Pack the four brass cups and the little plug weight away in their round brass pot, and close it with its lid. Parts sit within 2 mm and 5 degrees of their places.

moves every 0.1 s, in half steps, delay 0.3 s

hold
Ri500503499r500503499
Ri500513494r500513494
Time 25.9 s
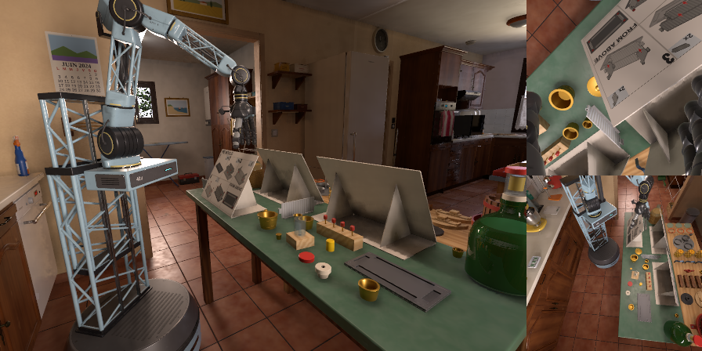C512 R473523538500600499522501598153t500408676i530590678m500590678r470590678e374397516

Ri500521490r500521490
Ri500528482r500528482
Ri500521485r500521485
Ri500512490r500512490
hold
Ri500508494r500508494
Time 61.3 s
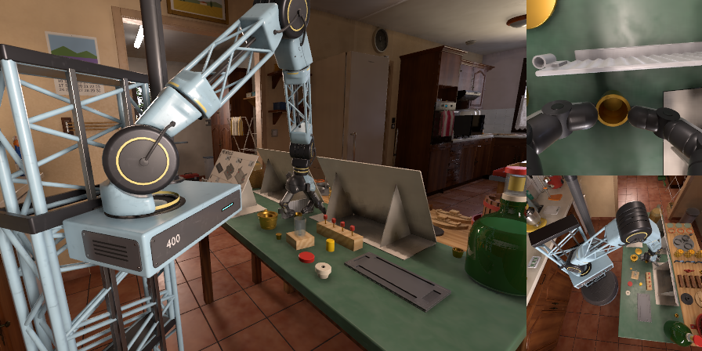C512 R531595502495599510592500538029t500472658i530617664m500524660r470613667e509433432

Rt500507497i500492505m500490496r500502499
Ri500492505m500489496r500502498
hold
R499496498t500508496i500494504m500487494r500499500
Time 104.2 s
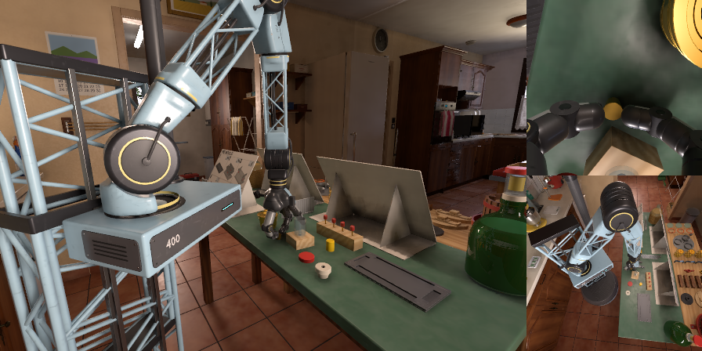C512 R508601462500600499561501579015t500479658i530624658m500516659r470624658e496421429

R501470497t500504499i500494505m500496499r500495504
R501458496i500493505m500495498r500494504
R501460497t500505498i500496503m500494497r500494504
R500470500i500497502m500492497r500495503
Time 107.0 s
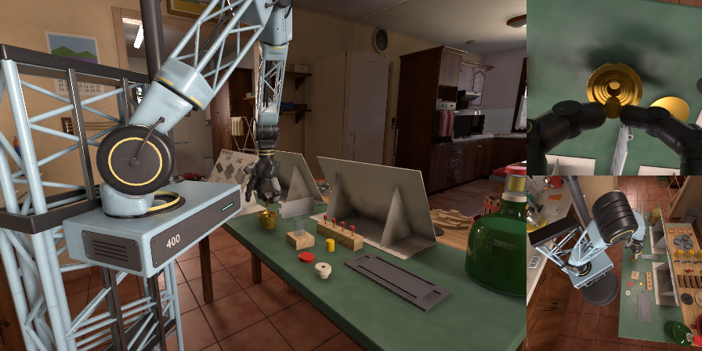C512 R498579490500600499440501580012t500480659i530595676m500515661r470595676e502420415

hold
R504514501
R505528502
R505536502
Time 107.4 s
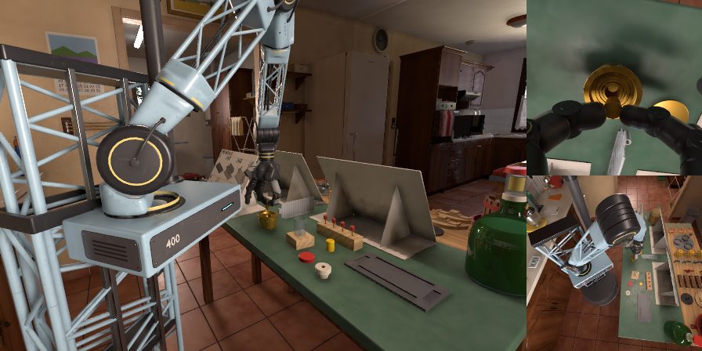C512 R498581490500600500439500579012t500480659i530595676m500515661r470595676e504422416

R502536499
R499530498
R497522499t500507496m500489494
R498512501t500502499m500496499
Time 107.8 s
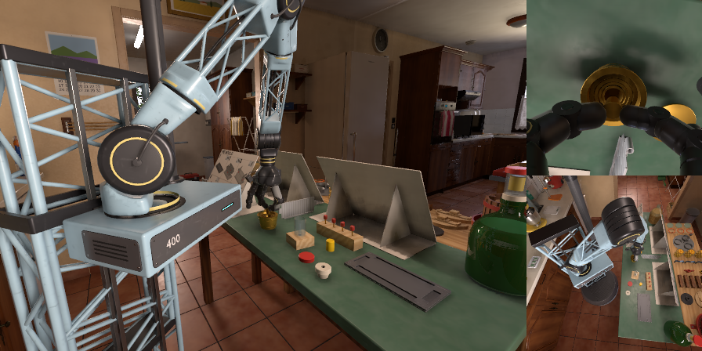C512 R499587490499600499439500580012t500480659i530595676m500515661r470595676e506425420

R500504500t500499500m500501500
hold
Rt500498500
Rm500502500
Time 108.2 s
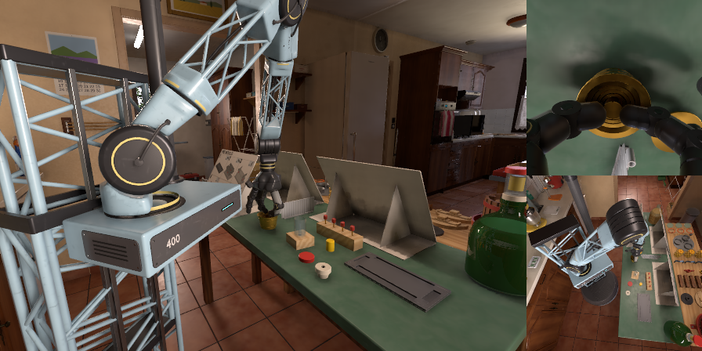C512 R499591490500600499439500579012t500480659i530595676m500515661r470595676e508427423

Rt500496500i500514493m500505500r500515492
Rt500495500i500520489m500507500r500517491
Rt500496499i500522487r500520488
Ri500516489r500516489
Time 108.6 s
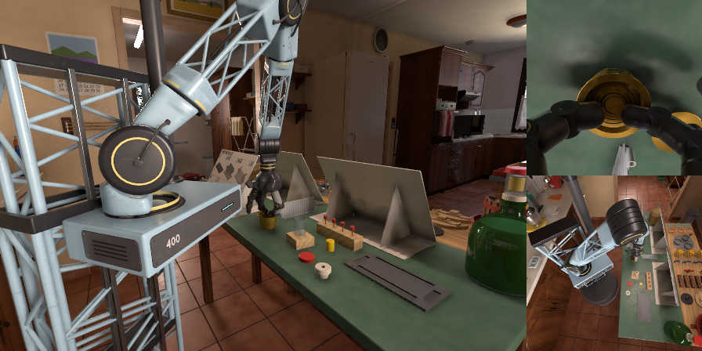C512 R499591490500600500439500579015t500478659i530595676m500517661r470595676e508427423

Ri500511491r500513490
Ri500507494m500501499r500509492
Ri500505496r500505495
hold
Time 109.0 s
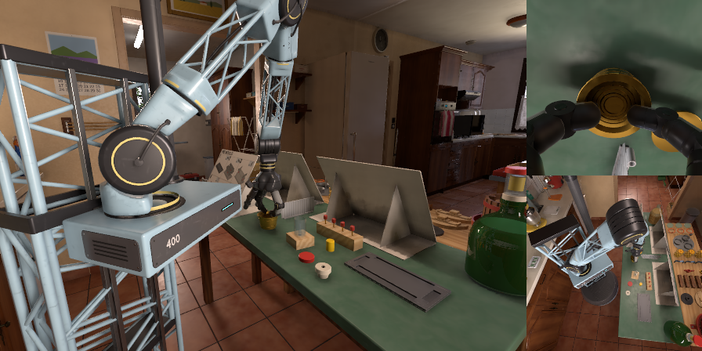C512 R499591490500600500439500579026t500474658i530618662m500523661r470617663e508427423

Rr500502499
hold
hold
R500484500499498498500t500501500m500499500
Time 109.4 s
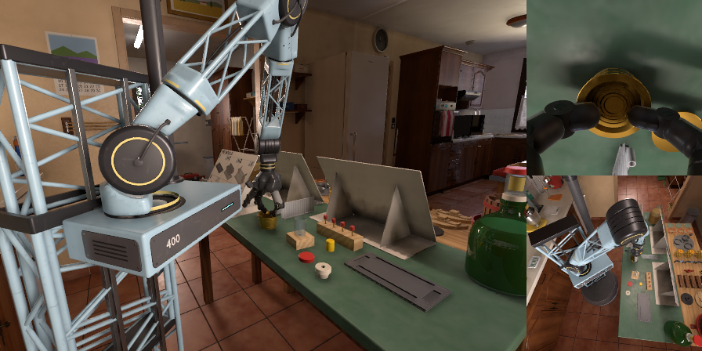C512 R499591490500600500439500579027t500474657i530625657m500524660r470624657e508427423

R500468500499492498500t500503499i500498502m500496498r500497502
R503456501501478497500t500501500i500500499m500499500r500499500
R508456504504462499500t500502500i500499501m500497499r500499500
R512472511503452497500t500500501i500501499m500501501r500502498
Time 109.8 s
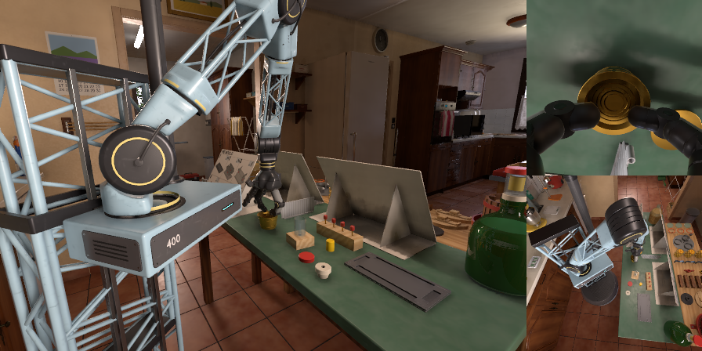C512 R499589490500600499438501579026t500474657i530625657m500523660r470625657e507426423

R514492516505446496500i500504496e530518477
R515504524506442498500i500503497e539528484
R516506526506442498500r500501500e538530489
R510506535506444498500i500503497e539534495
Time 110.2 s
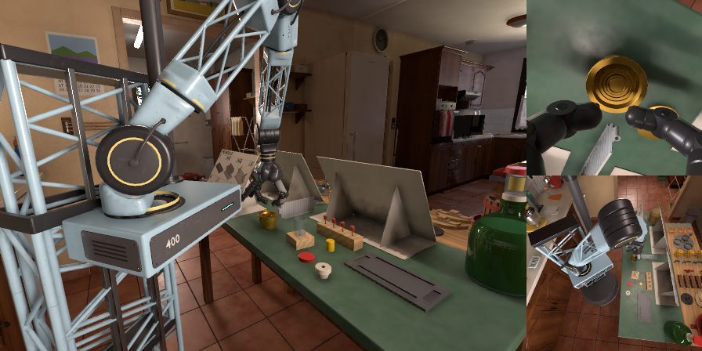C512 R501581492503600502418501557023t500476658i530622659m500521659r470623657e507423416

R504506543506444498500e540538499
R500502549508444499500i500504496e540540501
R493500551508444499500e541544503
R485504554509444501500e541550509
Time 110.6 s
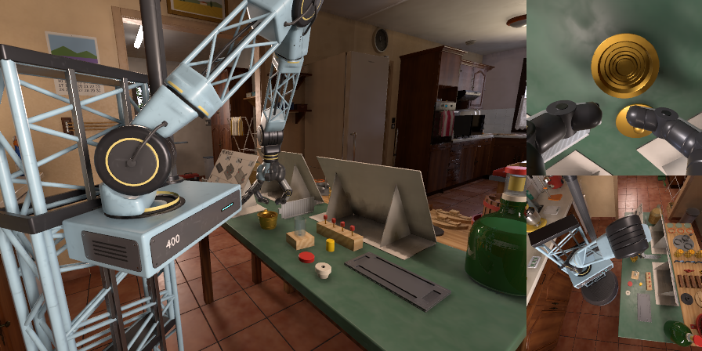C512 R503583499502600507401500517024t500476658i530622659m500522660r470625656e515430413

R477510555507444502500e539554516
R470518555509448501500e538558523
R468526547507454502500e533558529
R476530534505470502500
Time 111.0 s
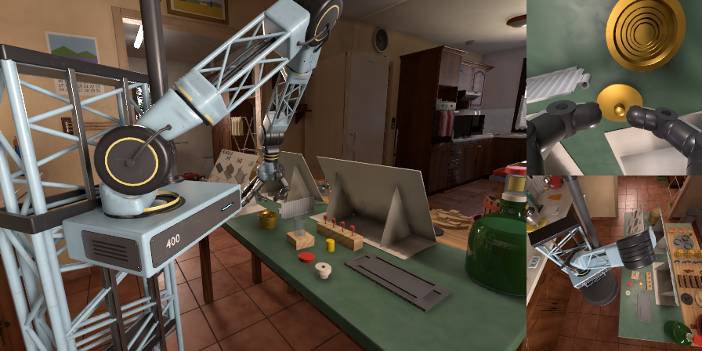C512 R501584510497599512403500474024t500475658i530622659m500522660r470625657e525440414

R489528517503484501500
R495516504503494501500
R498504501
hold
